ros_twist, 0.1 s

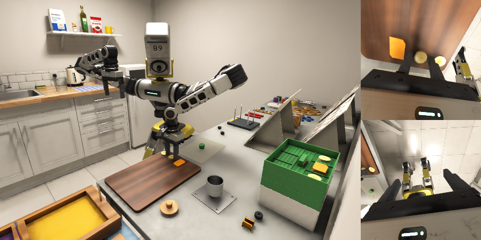R 281 -111 262, 0 0 -100, 0 -100 0, 110. L 294 261 30, 0 0 -100, -18 -98 0, 41. Base. Camera 915 715 486, -78 -51 -35, -55 84 0

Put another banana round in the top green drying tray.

right_twist: {linear: {x: 0.000, y: 0.000, z: 0.000}, angular: {x: 0.00, y: 0.00, z: 0.00}}
right_gripper: {position: 0.110}
left_twist: {linear: {x: 0.002, y: -0.001, z: -0.017}, angular: {x: 0.00, y: 0.00, z: 0.00}}
left_gripper: {position: 0.041}
cmd_vel: {linear: {x: 0.000, y: 0.000}, angular: {z: 0.00}}
